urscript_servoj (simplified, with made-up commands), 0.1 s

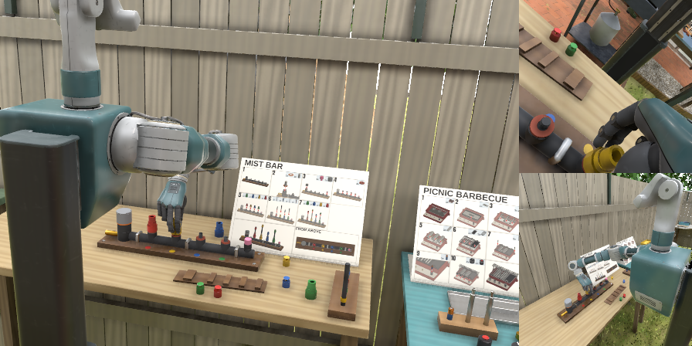R joints 76 7 -99 49 108 -102 -142, 524 -17 88, 0 0 -100, -100 -8 0, 28, tips 15 22 124, 24 64 126, 6 66 126, -10 40 66, -21 39 60. Torso joints 819. Base. Camera -869 -568 745, 93 20 -30, 22 -97 5
servoj([1.3181, 0.1232, -1.7245, 0.8514, 1.8899, -1.7836, -2.4843])
rq_move(181)
set_thumb([0.015, 0.022, 0.124])
set_index([0.024, 0.064, 0.126])
set_middle([0.006, 0.066, 0.126])
set_ring([-0.010, 0.040, 0.066])
set_little([-0.021, 0.039, 0.060])
set_torso([0.819])
set_base([0.000, 0.000, 0.0000])

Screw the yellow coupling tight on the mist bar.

servoj([1.3177, 0.1215, -1.7246, 0.8469, 1.8893, -1.7837, -2.4867])
rq_move(227)
set_thumb([0.016, 0.039, 0.121])
set_index([0.023, 0.057, 0.123])
set_middle([0.006, 0.060, 0.123])
set_ring([-0.010, 0.040, 0.064])
set_little([-0.021, 0.039, 0.058])
